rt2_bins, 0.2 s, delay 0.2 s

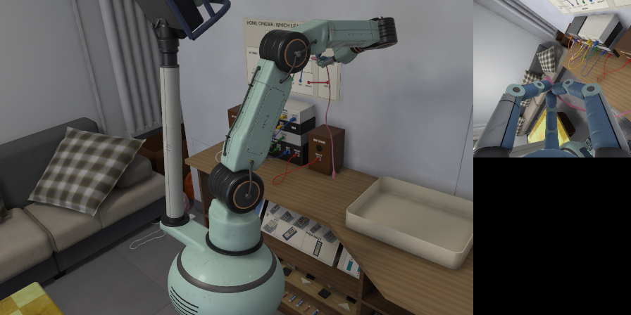R 506 88 583, 10 91 -41, -5 -40 -91, 3, tips 0 -11 145, 8 4 137, -9 3 137. Base. Camera -664 -681 923, 62 64 -45, 69 -72 -7

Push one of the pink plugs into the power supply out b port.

0 128 128 128 128 128 128 255 128 128 128 128 128 128 128 128 128 128 147 128
